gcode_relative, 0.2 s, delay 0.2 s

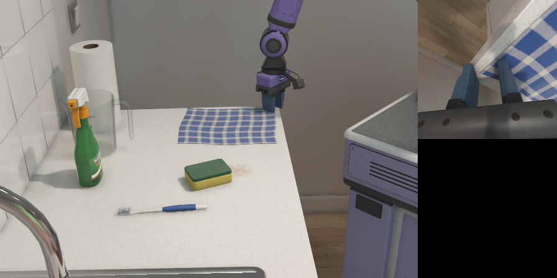R 616 227 13, 0 1 -100, -5 100 1, 29. Camera -334 1364 671, 65 -60 -46, -69 -72 -4

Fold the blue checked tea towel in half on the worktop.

G91 G1 X0.0 Y4.9 Z0.1 A-0.1 B0.1 C-0.1 S11.5
